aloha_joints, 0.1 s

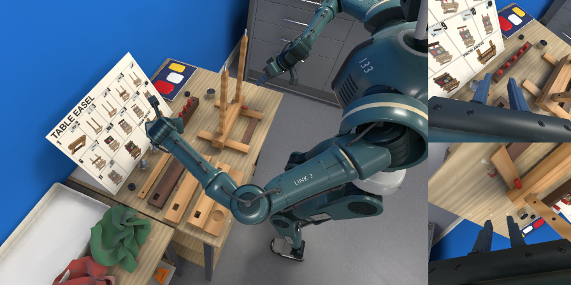R joints 67 57 -96 133 31 -72 -67, 399 -179 127, 52 7 -85, 35 89 29, 28. L joints 58 42 -57 72 94 -57 -43, 620 200 172, 37 -59 -72, -85 -53 1, 31. Torso joints 423. Base. Camera 248 690 921, 21 -53 -82, -92 -39 1
[1.014, 0.735, -1.002, 1.262, 1.636, -0.990, -0.748, 0.29, 1.162, 1.000, -1.681, 2.330, 0.538, -1.264, -1.174, 0.25, 0.423, 0.000, 0.000, 0.000]

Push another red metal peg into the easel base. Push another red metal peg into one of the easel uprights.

[0.999, 0.669, -0.997, 1.188, 1.650, -0.977, -0.835, 0.24, 1.187, 1.033, -1.623, 2.253, 0.702, -1.180, -1.176, 0.25, 0.423, 0.000, 0.000, 0.000]
